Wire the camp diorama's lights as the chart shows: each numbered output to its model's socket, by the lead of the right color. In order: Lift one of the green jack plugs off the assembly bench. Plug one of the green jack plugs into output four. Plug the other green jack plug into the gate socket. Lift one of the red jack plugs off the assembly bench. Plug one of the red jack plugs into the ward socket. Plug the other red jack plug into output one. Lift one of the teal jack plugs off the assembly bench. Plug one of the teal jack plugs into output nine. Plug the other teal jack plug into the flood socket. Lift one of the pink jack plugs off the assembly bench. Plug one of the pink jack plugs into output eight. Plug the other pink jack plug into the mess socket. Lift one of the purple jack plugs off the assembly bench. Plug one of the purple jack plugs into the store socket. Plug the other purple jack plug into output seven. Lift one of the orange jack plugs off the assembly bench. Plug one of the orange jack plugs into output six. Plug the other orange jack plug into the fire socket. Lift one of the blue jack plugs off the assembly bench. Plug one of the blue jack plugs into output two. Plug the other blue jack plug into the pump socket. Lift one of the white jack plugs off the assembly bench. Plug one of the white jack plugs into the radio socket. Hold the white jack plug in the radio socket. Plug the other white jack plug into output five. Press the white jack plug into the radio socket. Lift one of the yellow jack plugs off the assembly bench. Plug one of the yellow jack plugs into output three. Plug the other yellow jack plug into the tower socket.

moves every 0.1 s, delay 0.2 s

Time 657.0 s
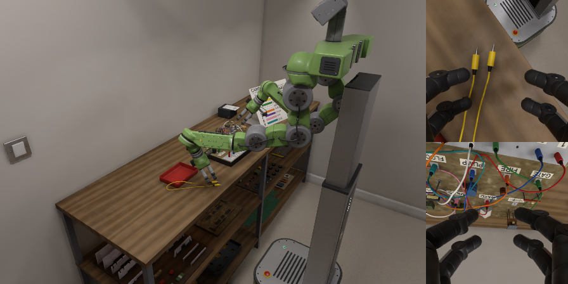C528 R545675653448582525458501409040t518472647i518528646m482528647r482472646e639661610 L498711559537592512532500405058t518537637i518463637m482463637r482537637e550645535

L504501501
L517510502500502500500
L530519503500504500500
L533522503500504500500
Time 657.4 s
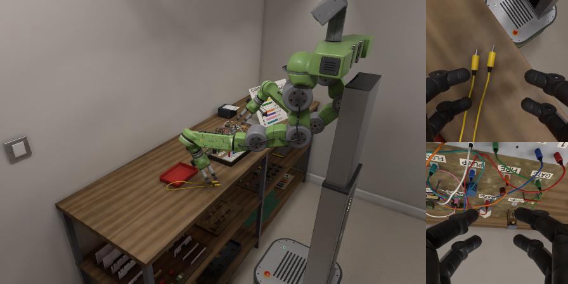C528 R545675653448582525458501409040t518472647i518528646m482528647r482472646e639661610 L498712559537592512532500405058t518537637i518463637m482463637r482537637e550646535

L528521502500503500500
L516518500
L505514501
L500510507
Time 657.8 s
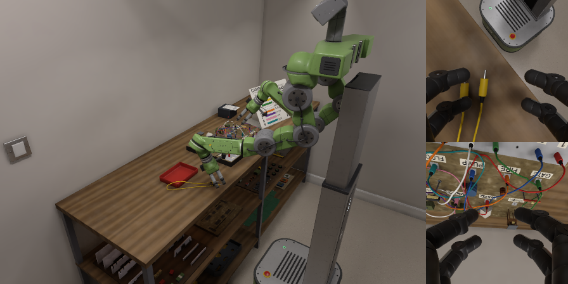C528 R545675653448582525458501409040t518472647i518528646m482528647r482472646e639661610 L510721560538592510527500404058t518537637i518463637m482463637r482537637e561651534

L499507512
L498503516
L499500516e495502506
L500498511e497502504
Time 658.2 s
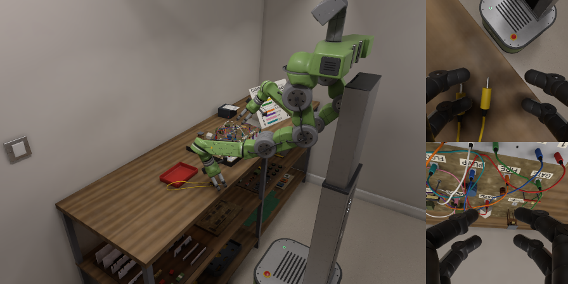C528 R544675653448582525458501409040t518472647i518528646m482528647r482472646e638661610 L511726563538592510526499404058t518537637i518463637m482463637r482537637e560653535

Le500501501
hold
hold
hold
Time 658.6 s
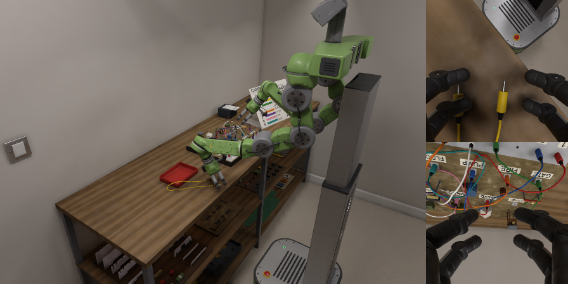C528 R545675653448582525458501409040t518472647i518528646m482528647r482472646e638661610 L511726567538592510527499404058t518537637i518463637m482463637r482537637e559654537

hold
hold
L503501499t500496495i500505494m500506494r500494494
L505502498t500488493i500511493m500511493r500488493
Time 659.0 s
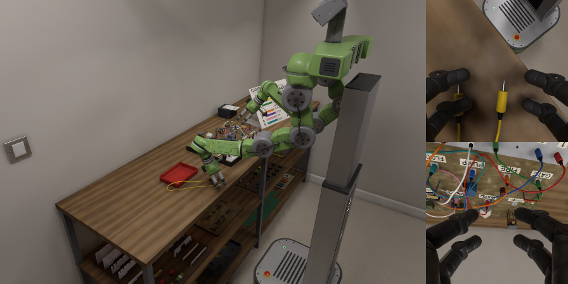C528 R545675653448582525458501409040t518472647i518528646m482528647r482472646e638661610 L510726567538592510527500404058t518537637i518463637m482463637r482537637e559654537

L505502497i500512495m500512495r500488495
L505502497i500510498m500510498r500490498
L505504498m500505500r500495500
L503506499t500498500i500505500m500505500r500495500
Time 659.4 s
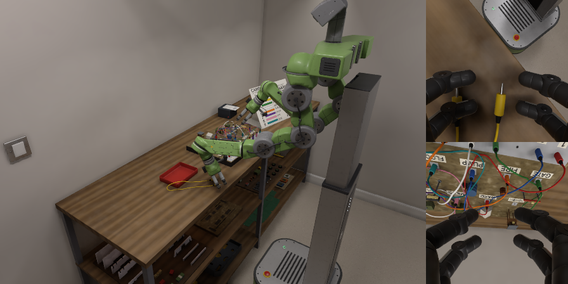C528 R545675653448582525458501409040t518472647i518528646m482528647r482472646e638661610 L512727567538592510527500404039t518527631i518472631m482472631r482527631e560654536

L502507500t500497500i500504500m500504500r500496500
L501506500i500501500m500501500r500499500
Lt500496499i500503498m500503499r500497499
L502504499t500494498i500506497m500505498r500494498
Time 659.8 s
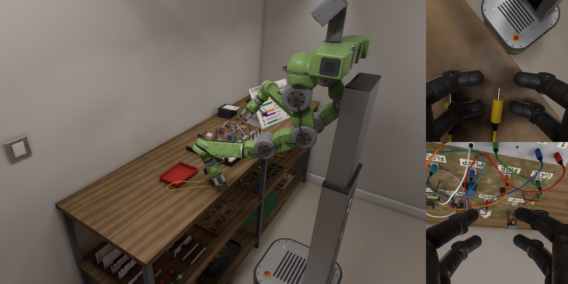C528 R545675653448582525458501409040t518472647i518528646m482528647r482472646e638661610 L513729566538592510527500404029t518524631i518479631m482479630r482521630e561655536

Lt500494497i500508496m500507497r500493497
Lt500495498m500506498r500493498
Lt500496499i500505498m500505499r500495499
Lt500503502i500494503m500495504r500506504
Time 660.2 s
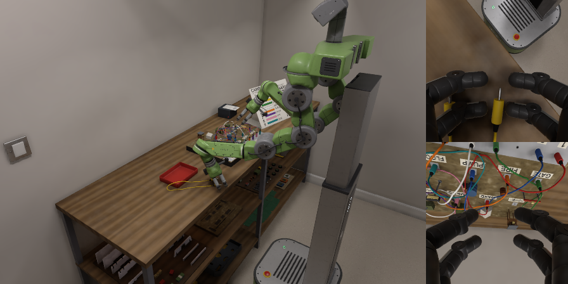C528 R545675653448582524458501409040t518472647i518528646m482528647r482472646e638661610 L513730566538592510527500404017t518518629i518484628m482484628r482516628e561656536

Lt500504503m500492505r500508505
Lt500501502i500498503m500494505r500506505
Lt500494501i500503501m500497503r500503503
Li500504501m500498502
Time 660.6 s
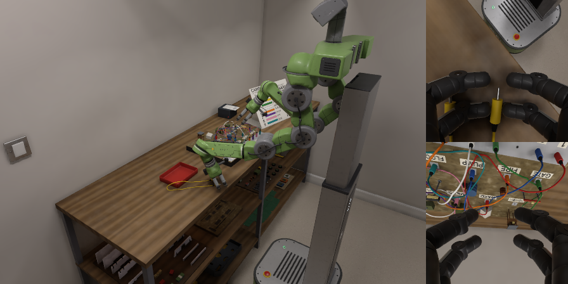C528 R545675653448582525458501409040t518472647i518528646m482528647r482472646e638661610 L512730566537592510527500404018t518518629i518484629m482485628r482515628e561656536

Lt500494501i500504501
Lt500496500i500505500
Lt500497500i500505500
Lt500497500i500505500
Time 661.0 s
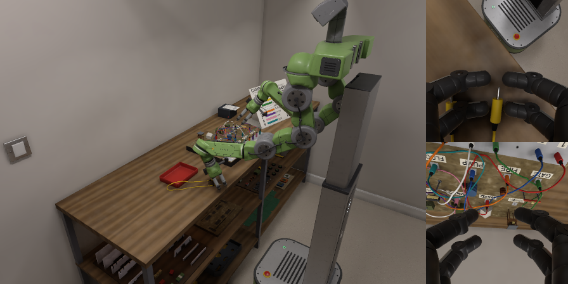C528 R545675653448582524458501409040t518472647i518528646m482528647r482472646e638661610 L512729566537592510527500404010t518512631i518486631m482484629r482516629e561656536

Lt500497500i500505500
Lt500497500i500505500
Lt500497500i500504500
Lt500500499i500502499m500500501r500500501
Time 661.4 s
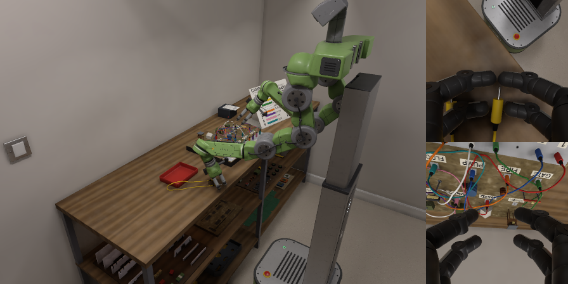C528 R545675653448582525458501409040t518472647i518528646m482528647r482472646e638661610 L512729566537592510527500404000t518508631i518492631m482484629r482516629e561656536

Lt500497497i500506496m500505499r500495499
Lt500495495i500510493m500509497r500491497
Lt500492495i500512492m500512495r500488495
Lm500509497
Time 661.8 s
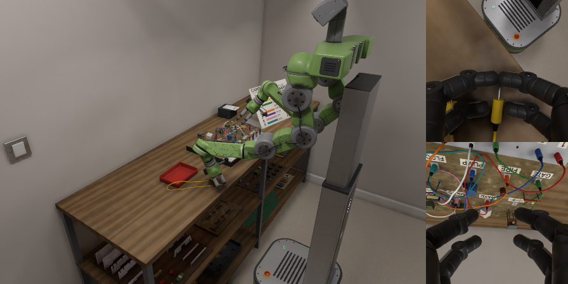C528 R545675653448582525458501409040t518472647i518528646m482528647r482472646e638661610 L513729566537592510527500404000t518507630i518494630m482486628r482514628e561656536

Lr500492497
hold
hold
hold
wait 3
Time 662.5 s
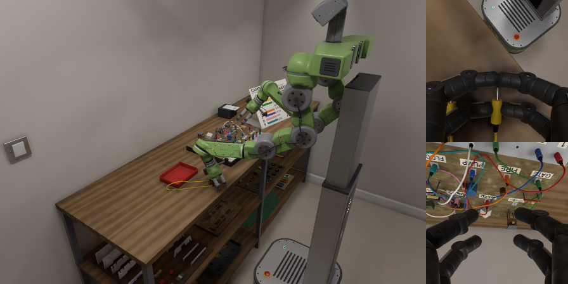C528 R545675653448582525458501409040t518472647i518528646m482528647r482472646e638661610 L513730566537592510527500404000t518506630i518495630m482489628r482512628e561656536

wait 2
R486496489500499500500t500496500i500505500m500505500r500495500 L502497499
R471492479t500490500i500510500m500510500r500490500 L502491500
R466489474500499500500 L500483500m500507496
R468488473 L500476501
R471486472499499500500i500503500r500497500 L498466508502501502500
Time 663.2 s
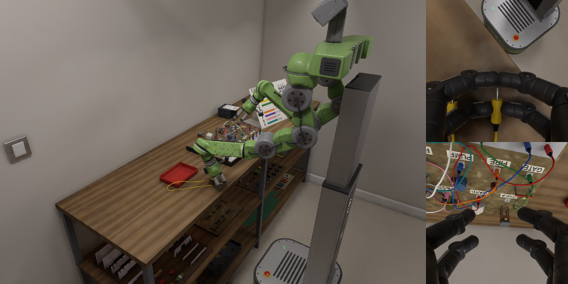C528 R537673647448582524459501409051t518466647i518533647m482534647r482467646e634660611 L513727566538592510527500404000t518506630i518495630m482489628r482512629e561655536

R474486473 L494458518505501504500
R485491482500499501500 L490458527508500506500
R496497494500499501500 L489461532510500508500
L488462534511500509500
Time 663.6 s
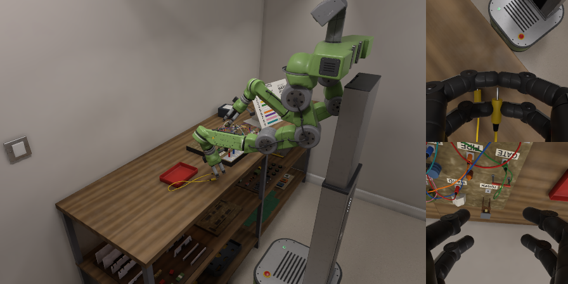C528 R524667635448582523460501408059t518462646i518538646m482537647r482463646e622657612 L510712572533593514526506404000t518506630i518495630m482489628r482512629e562649536

Re500499501 L488461534511500509500e498496504
L490459533511499509500e498496505
L491457532511498509500e499493504
Re500498500 L492456530511498509500e499494504
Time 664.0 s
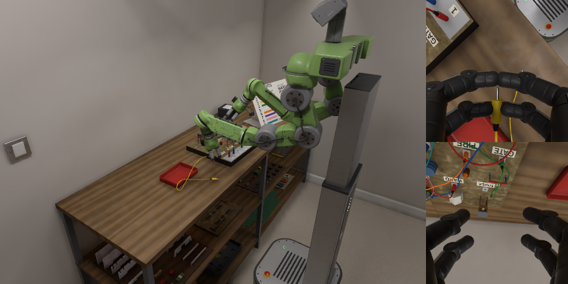C528 R524667635448582523460500408059t518462646i518538646m482538647r482462646e621656612 L504696587521594529524524406000t518506630i518495630m482489628r482512629e562646538

L493455528511498508500
L495454526511498508500
L496453525512497508500
L497453524512497507500
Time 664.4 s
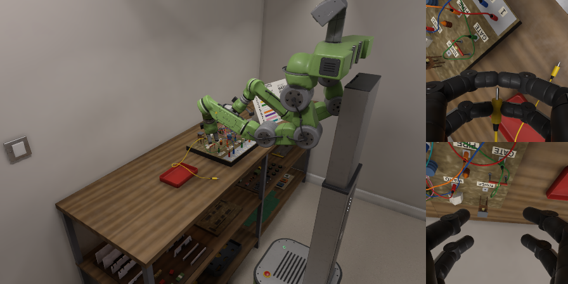C528 R524667635447582523460500408059t518462646i518538646m482538647r482462646e622656612 L500676600508590543523541412000t518506630i518495630m482489628r482512629e562643539

L498452523512497507500
L499451521512497507500
L501451519512497506500
L502450518513497506500
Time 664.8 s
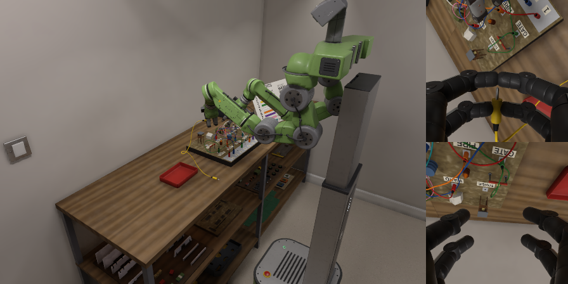C528 R524667635447582523460500408059t518462646i518538646m482538647r482462646e622656612 L498656611496581558521558421000t518506630i518495630m482489628r482512629e562639541

L504450518513496506500
L505450517513496505500
L507449516514497505500
L508449515514497504500
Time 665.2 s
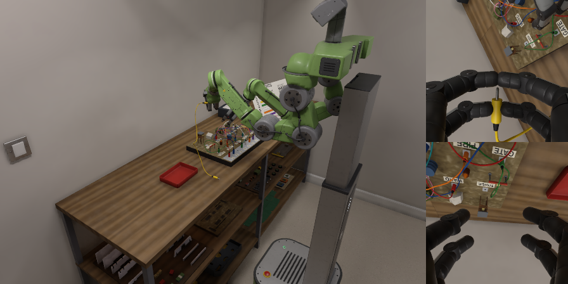C528 R524667635447582523460500408059t518462646i518538646m482538647r482462646e622656612 L498634619486569571519573434000t518506630i518495630m482489628r482512629e561636542

L509450514515497504500
L511450514515498503500
L513450514515498503500
L515450514516499502500
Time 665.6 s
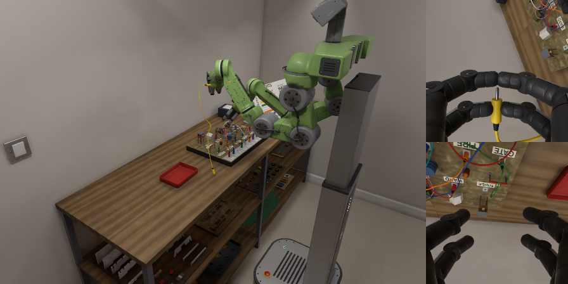C528 R524667635447582523460500408059t518462646i518538646m482538647r482462646e622656612 L501612626479551583517586451000t518506630i518495630m482489628r482512629e561634544

L517452514517500502500
L519452514518500502500
L521454515518501501500
L524455517519502500500
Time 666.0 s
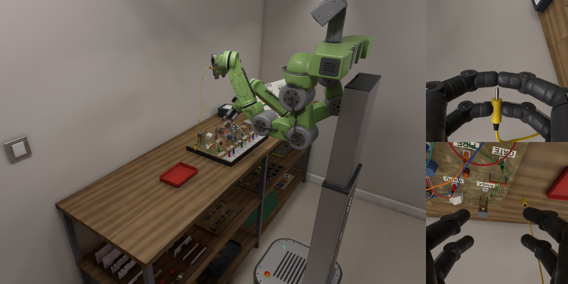C528 R524667635447582523460500408059t518462646i518538646m482538647r482462646e622656612 L507590633476530592515595473000t518506630i518495630m482489628r482512629e560633547

L527459520519503500500
L531467524519504499500
L533475526517505499500
L522487517511504499500
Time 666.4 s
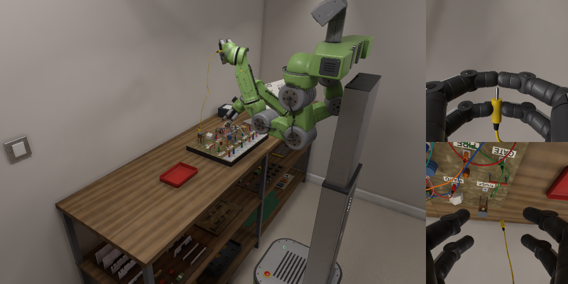C528 R524667635447582523460500408059t518462646i518538646m482538647r482462646e622656612 L518571641479504598514599499000t518506630i518495630m482489628r482512629e561633551

L509496506
hold
hold
hold
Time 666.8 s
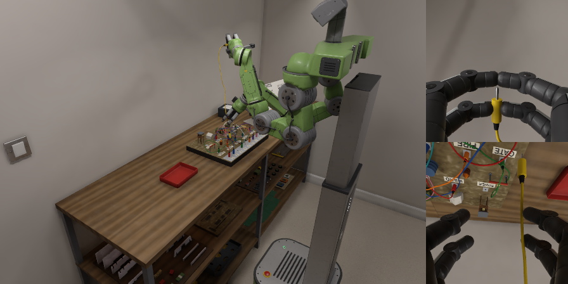C528 R524667635447582523460500408059t518462646i518538646m482538647r482462646e622656612 L525566648483492598516598511000t518506630i518495630m482489628r482512629e563635554

hold
hold
hold
hold
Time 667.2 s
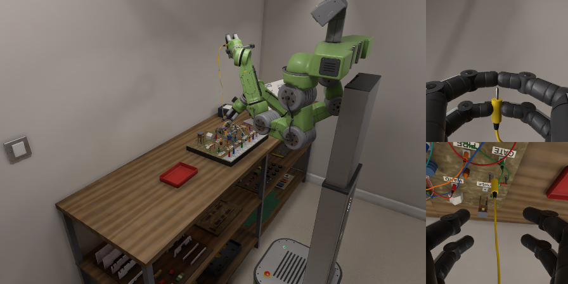C528 R524667635447582523460500408059t518462646i518538646m482538647r482462646e622656612 L525566647484491598516598511000t518506630i518495630m482489628r482512629e563636554

hold
hold
hold
hold
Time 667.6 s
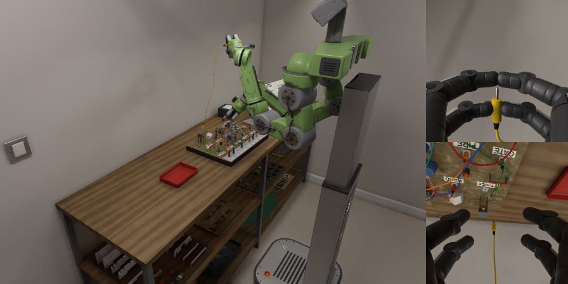C528 R524667635447582523460500408059t518462646i518538646m482538647r482462646e622656612 L525566648484491598516598511000t518506630i518495630m482489628r482512629e563636554

hold
hold
hold
hold
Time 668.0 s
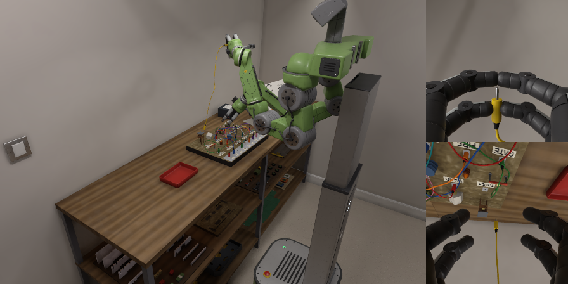C528 R524667635447582523460500408059t518462646i518538646m482538647r482462646e622656612 L525566648484491598516598511000t518506630i518495630m482489628r482512629e563636554

hold
hold
hold
hold
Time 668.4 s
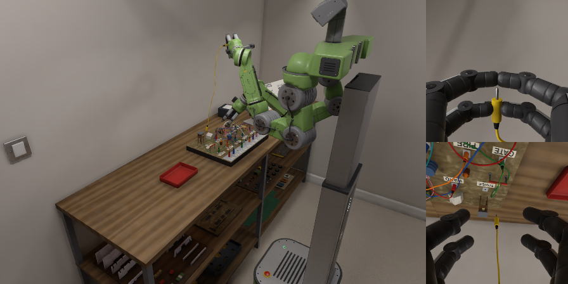C528 R524667635447582523460500408059t518462646i518538646m482538647r482462646e622656612 L525566648484491598516598511000t518506630i518495630m482489628r482512629e563636554

hold
hold
hold
hold
